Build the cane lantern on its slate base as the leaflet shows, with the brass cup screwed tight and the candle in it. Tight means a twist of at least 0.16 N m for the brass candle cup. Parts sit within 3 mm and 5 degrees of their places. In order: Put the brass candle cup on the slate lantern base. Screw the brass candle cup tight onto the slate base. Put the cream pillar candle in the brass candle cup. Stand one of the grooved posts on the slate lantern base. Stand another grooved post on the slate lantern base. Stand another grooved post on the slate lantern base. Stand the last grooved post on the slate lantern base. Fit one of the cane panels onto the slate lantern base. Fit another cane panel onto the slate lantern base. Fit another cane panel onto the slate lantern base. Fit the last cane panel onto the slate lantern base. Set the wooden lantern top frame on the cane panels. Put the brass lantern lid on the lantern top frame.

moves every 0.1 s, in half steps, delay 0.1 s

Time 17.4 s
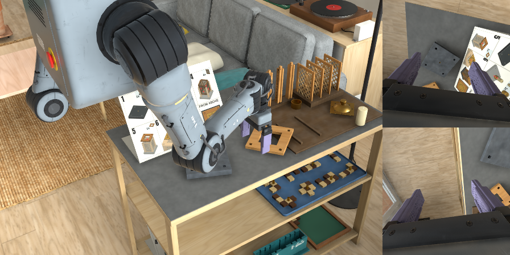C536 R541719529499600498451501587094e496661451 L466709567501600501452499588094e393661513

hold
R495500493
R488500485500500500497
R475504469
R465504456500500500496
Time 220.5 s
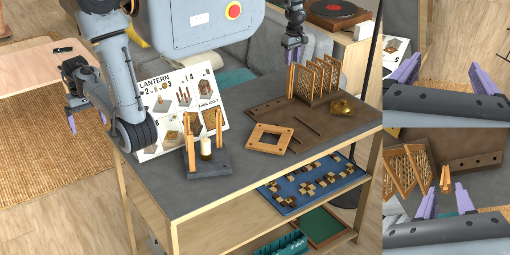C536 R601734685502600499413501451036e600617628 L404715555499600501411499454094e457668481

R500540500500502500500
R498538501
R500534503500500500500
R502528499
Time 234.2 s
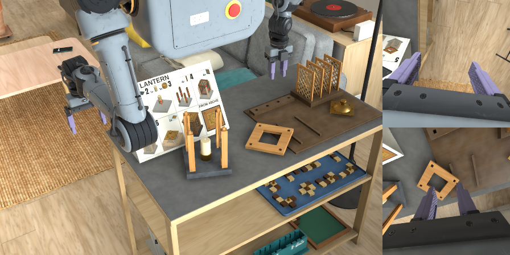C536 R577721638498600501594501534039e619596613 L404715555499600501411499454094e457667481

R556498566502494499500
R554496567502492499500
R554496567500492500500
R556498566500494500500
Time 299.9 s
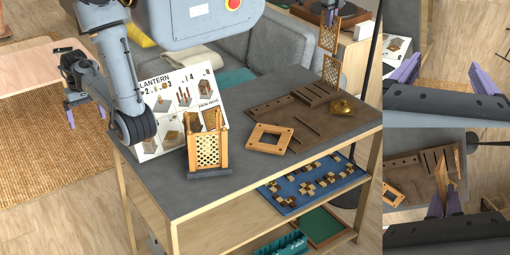C536 R640697697499600501587501549009e591607635 L404710555499600501411499454094e457662481

R481500482501496502500
R469500473498492501500
R460498468497488500500
R449498463498486501500
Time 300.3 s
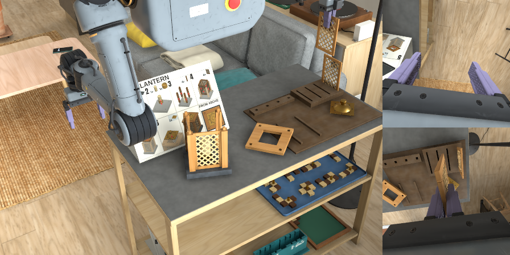C536 R636697694499600501585501552009e597601634 L404709555499600501411499454094e457662481

R440496455501484502500
R429498451501480502500
R427500448498480501500
R426502446498480501500
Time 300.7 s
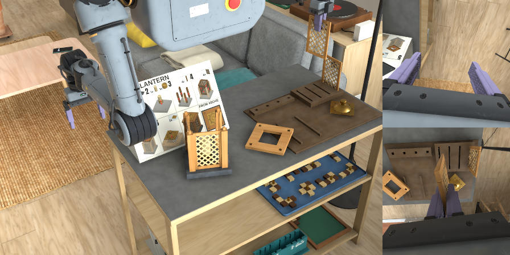C536 R623696684499600501578500563009e614591620 L404709555499600501411499454094e457662481

R427502445498480501500
R428502442498480501500
R428502442498480501500
R429502444498480501500
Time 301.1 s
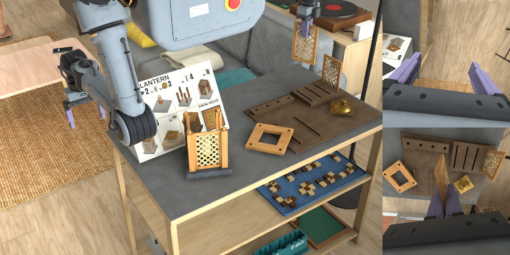C536 R607697672499600500567501574009e620587612 L404709555499600501411499454094e457662481

R427500445500480503500
R426500446501480502500
R429502446500480500500
R429502446498480501500
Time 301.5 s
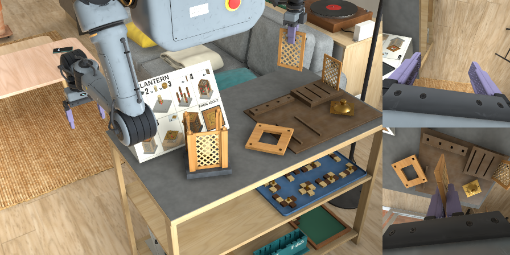C536 R591697659498600501555500584009e622585608 L404709555499600501411499454094e457662481

R429500446498480501500
R430500445500480500500
R430502445500480500500
R429502446500480500500
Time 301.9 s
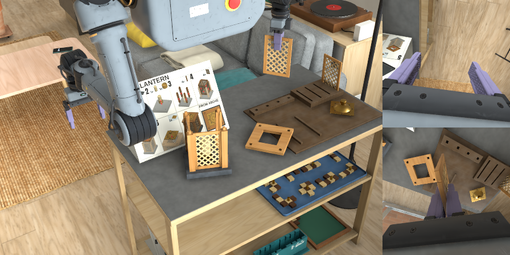C536 R575697647498600500541501591009e622586609 L404709555499600501411499454094e457662481

R427500448498480501500
R429498446498480501500
R426498446500482500500
R424498447500482500500
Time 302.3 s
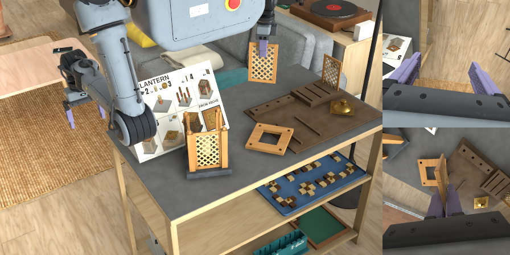C536 R559697635498600499527501596009e618589615 L404709555499600501411499454094e457662481

R424500450498484501500
R423500453498484501500e441530555
R423500453500484500500
R425500454500484500500
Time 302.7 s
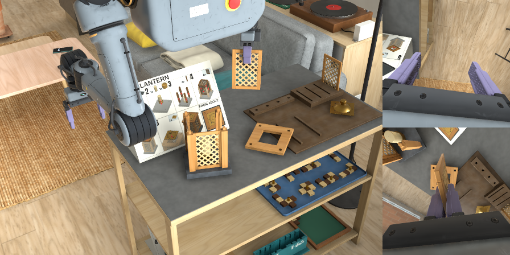C536 R542697624498600499514502599009e609595625 L404710555499600501411499454094e457663481

R425500452499484498500e413532557
R425500452500484500500
R422500451500484500500
R424502450500486500500e384528546
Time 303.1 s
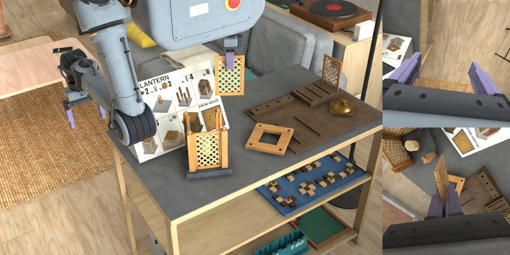C536 R525697613498600499501501600009e590603637 L404709555498600501411499454094e457662481

R422500451500486500500e370504547
R427502455500486500500e364486539
R438510462e384492523
R454514473500498500500
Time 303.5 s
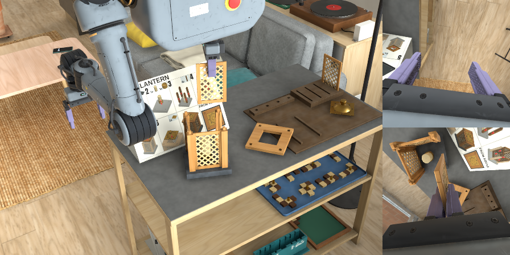C536 R509698602498600499490501600009e562605647 L404709555498600501411499454094e457662481

R468510482
R480506490
L500500500
hold
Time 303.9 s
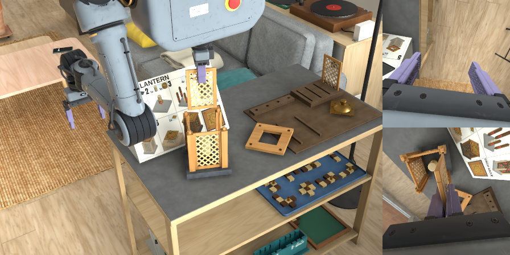C536 R501700598499600499489501599009e549607648 L404709555498600501411499454094e457662481

hold
hold
R501502502
R504502502
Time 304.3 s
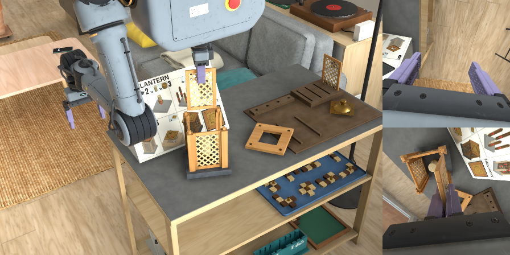C536 R501700598498600499489501599009e549607648 L404709555499600501411499454094e457662481

R503502500
R500504500
R500506500
R500506500
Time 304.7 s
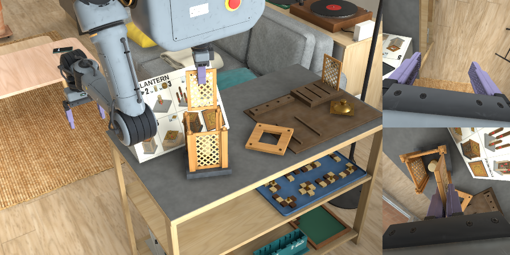C536 R501701598498600499489501599009e550607647 L404709555499600501411499454094e457662481

R500506500
R500506500
R500508500
R500508500
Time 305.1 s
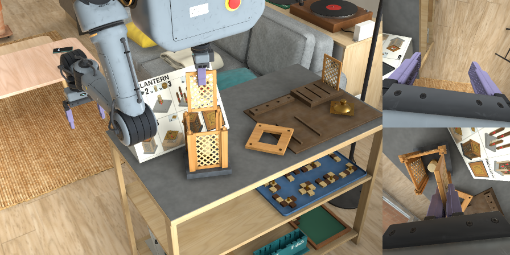C536 R501703598498600499489501599009e550608647 L404709555499600501411499454094e457662481

R500506500
R500506500
R500506500
R500506500
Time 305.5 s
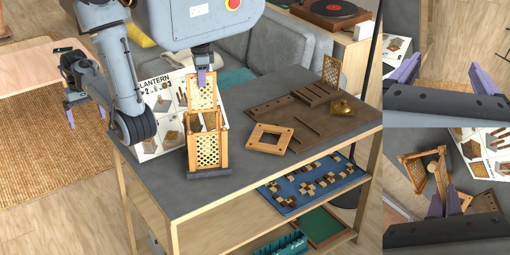C536 R501704598499600499489501599009e550609647 L404709555499600501411499454094e457662481

R500506500
R500508500
R500508500
R500508500
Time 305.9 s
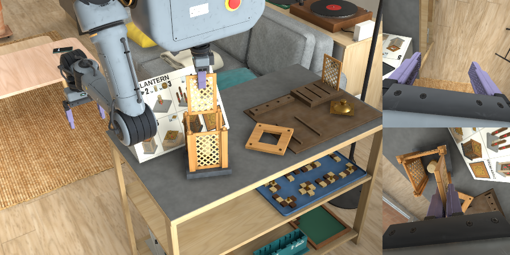C536 R501706598499600499489501599009e550610647 L404709555499600501411499454094e457662481

R500510500
R500510500
R500510500
R502510499
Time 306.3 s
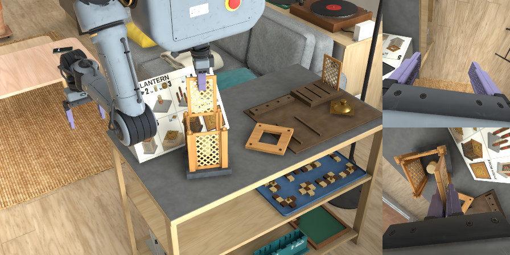C536 R501708598498600499489501599009e550611646 L404709555499600501411499454094e457662481

R502512499
R500512500
R498510501
R498510501
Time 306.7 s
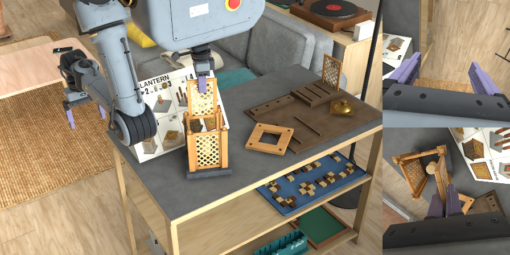C536 R501711598499600499489501599009e551613646 L404709555499600501411499454094e457662481

R500512500
R502512499
R500510500
R500510500
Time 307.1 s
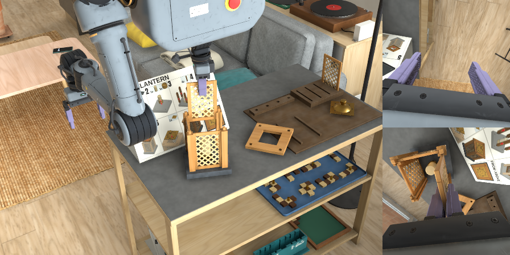C536 R501713598499600499489501599009e551614645 L404709555499600501411499454094e457662481

R500510500
R500510500
R500512500
R500512500
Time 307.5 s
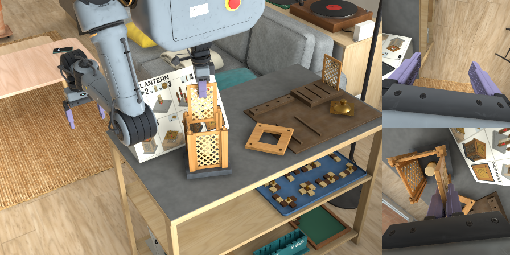C536 R501716598498600499489501599009e551616644 L404709555499600501411499454094e457662481

R500510500
R500510500
R500510500
R498510501
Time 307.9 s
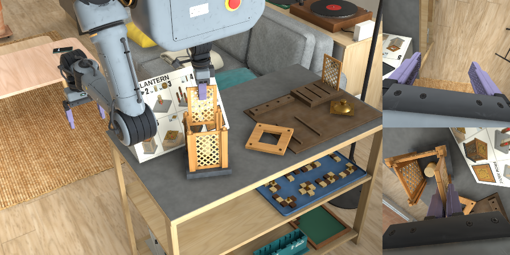C536 R501718598499600499489501599009e551617644 L404709555499600501411499454094e457662481

R498510501
R500512500
R500512500
R500510500
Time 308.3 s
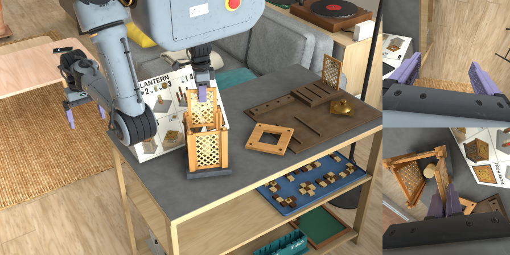C536 R501721598499600499489501599009e551618643 L404709555499600501411499454094e457662481

R500510500
R500510500
R500510500
R500512500
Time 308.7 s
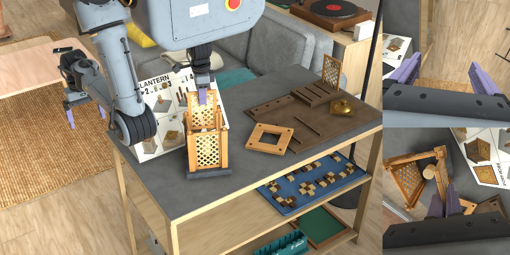C536 R501723598498600499489501599009e551619643 L404709555499600501411499454094e457662481

R500512500
R500510500
R500510500
R502512499
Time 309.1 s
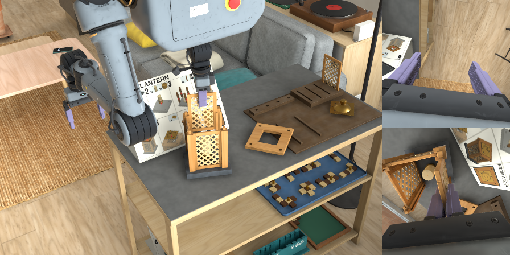C536 R501726598498600499489501599009e551621642 L404709555499600501411499454094e457662481

R502512499
R500510500
R500510500
R500510500
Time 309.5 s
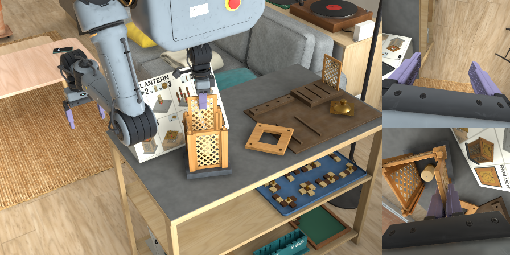C536 R501728598498600499489501599009e551622641 L404709555499600501411499454094e457662481

R502512499
R500512500
R499510498
R499510498
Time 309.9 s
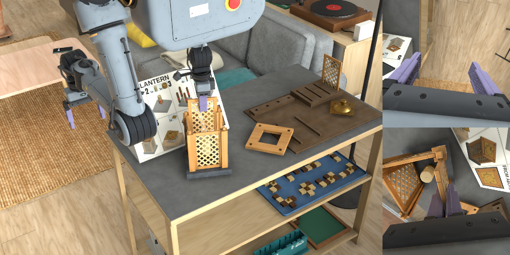C536 R501731598498600499489501599009e551623641 L404709555499600501411499454094e457662481

R500510500
R500510500
R500510500
R500510500
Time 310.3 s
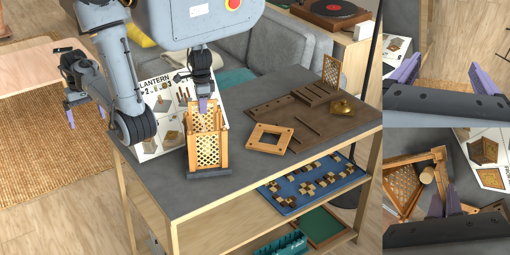C536 R501733598498600499489501599009e551624640 L404709555499600501411499454094e457662481

R500510500
R500512500
R500512500
R500510500
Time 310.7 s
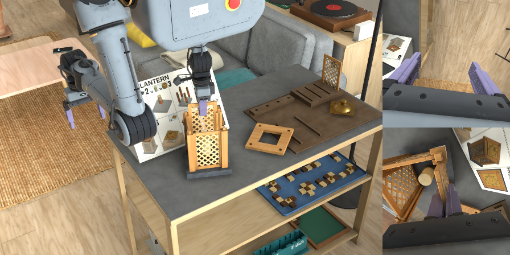C536 R501736598499600499489501599009e550626639 L404709555499600501411499454094e457662481

R500510500
R500512500
R500512500
R500510500
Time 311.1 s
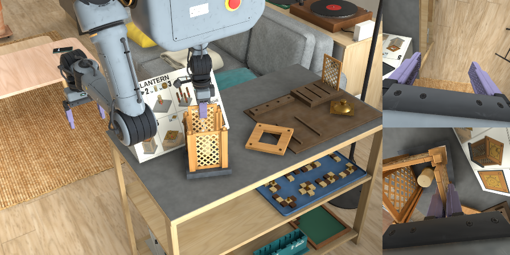C536 R501738598499600499489501599009e550627639 L404709555499600501411499454094e457662481

R500510500
R500512500
R500512500
R500510500
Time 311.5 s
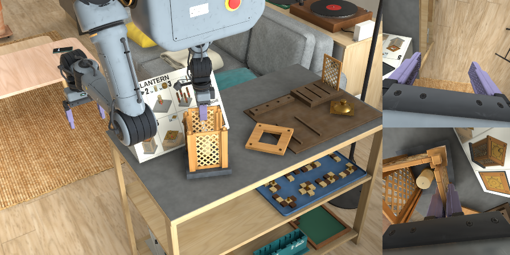C536 R501741598499600499489501599009e549628638 L404709555499600501411499454094e457662481

R500510500
R500510500
R500510500
R500512500
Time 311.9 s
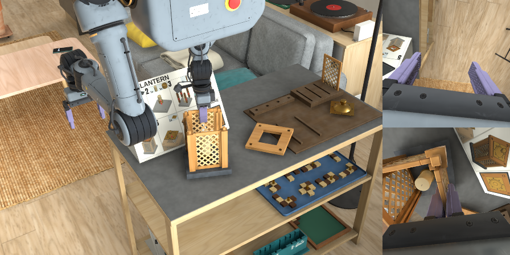C536 R501743598499600499489501599009e549629637 L404709555499600501411499454094e457662481

R500512500
R500510500
R500510500
R500510500
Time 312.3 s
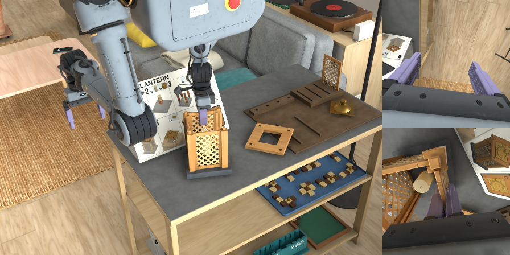C536 R501746598498600499489501599009e549630636 L404709555499600501411499454094e457662481

R500508500
R500506500
R500500500
hold
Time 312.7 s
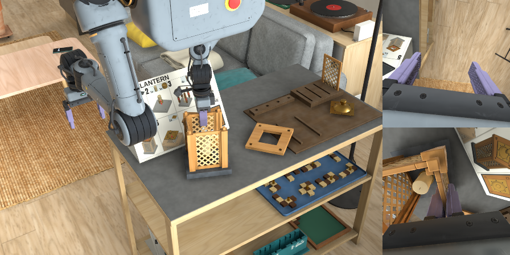C536 R501747598499600499489501599009e548631636 L404709555499600501411499454094e457662481

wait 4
R500500500500500500517
hold
hold
hold
